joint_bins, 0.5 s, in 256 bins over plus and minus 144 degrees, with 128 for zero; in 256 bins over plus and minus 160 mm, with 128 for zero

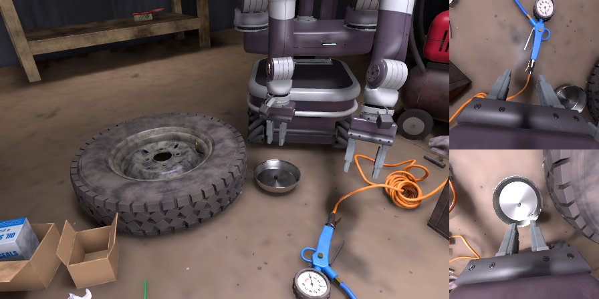R joints -17 43 37 93 0 6 -149, 387 -87 147, 1 0 -100, -23 -97 -1, 26. L joints -6 62 7 84 28 10 142, 577 116 183, 29 -11 -95, -29 -96 2, 54. Torso joints 102. Camera 1204 -101 614, -84 -15 -53, -16 99 -4

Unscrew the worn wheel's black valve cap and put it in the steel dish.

128 123 128 133 128 128 128 71 128 128 128 128 128 128 128 146 128
